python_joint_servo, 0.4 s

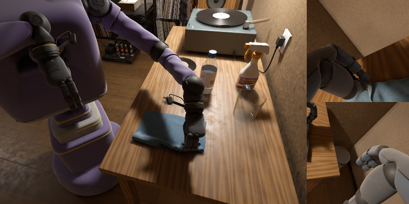R joints 103 1 -84 115 -120 108 -73, 409 60 221, 0 0 -100, 100 0 0, 83, tips 17 -11 104, 26 92 107, 7 92 107. L joints 43 43 -27 80 70 -47 -18, 640 330 41, 19 -22 -96, -88 39 -27, 0, tips 16 -30 106, 26 -41 107, 7 -41 107. Torso joints 256. Camera 883 89 566, -65 33 -69, 48 87 -4
right.servo_j([1.794, 0.020, -1.465, 2.008, -2.097, 1.884, -1.270])
right.gripper.move(0.083)
right.move_thumb(0.017, -0.011, 0.104)
right.move_index(0.026, 0.092, 0.107)
right.move_middle(0.007, 0.092, 0.107)
left.servo_j([0.749, 0.751, -0.472, 1.392, 1.227, -0.816, -0.316])
left.gripper.move(0.000)
left.move_thumb(0.016, -0.030, 0.106)
left.move_index(0.026, -0.041, 0.107)
left.move_middle(0.007, -0.041, 0.107)
torso.move(0.256)

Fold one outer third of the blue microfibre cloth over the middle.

right.servo_j([1.792, 0.021, -1.467, 2.008, -2.099, 1.882, -1.272])
left.servo_j([0.665, 0.781, -0.421, 1.369, 1.416, -0.707, -0.490])
left.move_thumb(0.021, -0.062, 0.091)
left.move_index(0.026, -0.021, 0.093)
left.move_middle(0.007, -0.029, 0.100)
